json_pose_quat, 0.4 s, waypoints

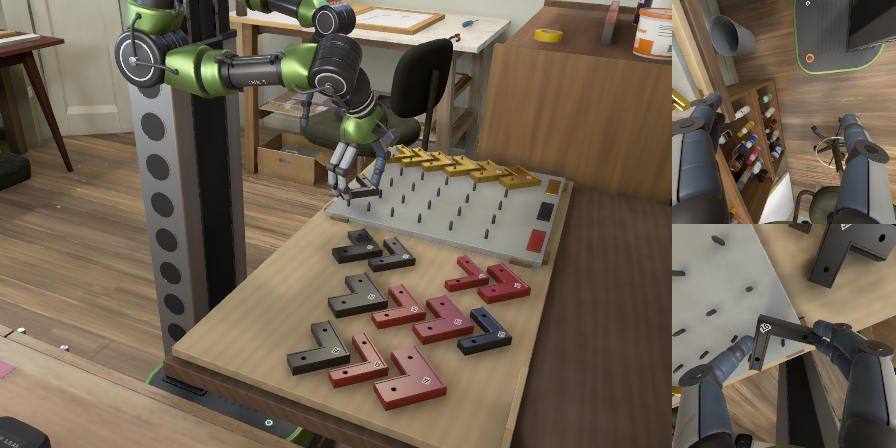R 363 -143 974, 0 -1 -100, -39 -92 1, 65, tips 0 -41 145, 12 39 146, -12 43 146. L 135 202 956, 26 -10 -96, -94 22 -27, 126, tips 0 75 145, 12 -74 147, -12 -74 147. Base. Camera 713 -1052 1420, -35 81 -48, 91 41 3
{"right": {"position": [0.363, -0.143, 0.974], "rotation": [0.004, 0.980, -0.197, -0.001], "gripper": 0.065, "thumb": [0.000, -0.041, 0.145], "index": [0.012, 0.039, 0.146], "middle": [-0.012, 0.043, 0.146]}, "left": {"position": [0.135, 0.202, 0.956], "rotation": [0.071, -0.614, 0.777, -0.118], "gripper": 0.126, "thumb": [0.000, 0.075, 0.145], "index": [0.012, -0.074, 0.147], "middle": [-0.012, -0.074, 0.147]}, "base": [0.000, 0.000, 0.000]}

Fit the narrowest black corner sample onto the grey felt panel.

{"right": {"position": [0.349, -0.029, 0.971], "rotation": [0.001, 0.978, -0.207, -0.001], "gripper": 0.051, "thumb": [0.000, -0.036, 0.145], "index": [0.012, 0.038, 0.146], "middle": [-0.012, 0.034, 0.145]}, "left": {"position": [0.136, 0.202, 0.956]}}
